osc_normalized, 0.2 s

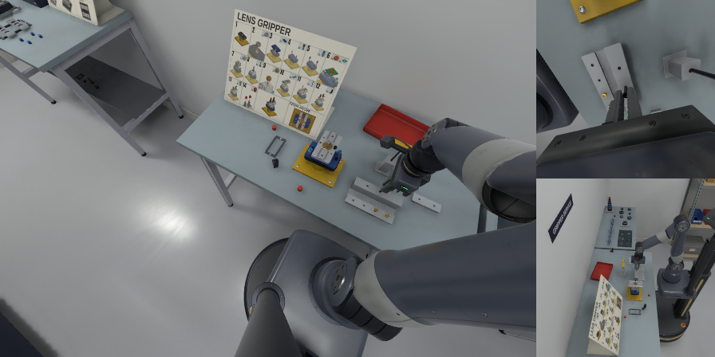R 370 0 77, 1 0 -100, 100 0 1, 9. Base. Head 30 64. Camera -6 185 611, 38 22 -90, 50 -87 0

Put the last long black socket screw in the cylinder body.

[-0.007, 0.015, 0.153, 0.000, 0.000, 0.000, 0.89, 0.000, 0.000, 0.000, 0.000, 0.000]
